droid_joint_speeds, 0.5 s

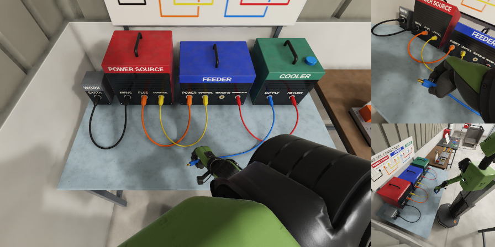R joints -36 16 116 -36 38, 305 -220 62, 16 19 -97, 94 -34 9, 9, tips 13 34 124, 25 56 125, 7 60 125, -10 43 56. Torso joints 909. Base. Head -33 58. Camera 108 -38 800, 44 -29 -85, -55 -84 0

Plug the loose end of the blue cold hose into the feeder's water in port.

[0.00, 0.00, 0.00, 0.00, 0.00, 1.00, 0.003, 0.001, 0.000, -0.001, 0.002, 0.000, 0.000, 0.000, 0.000, 0.000, 0.000, 0.000, 0.000, 0.000, 0.000, 0.000, 0.00, 0.00]
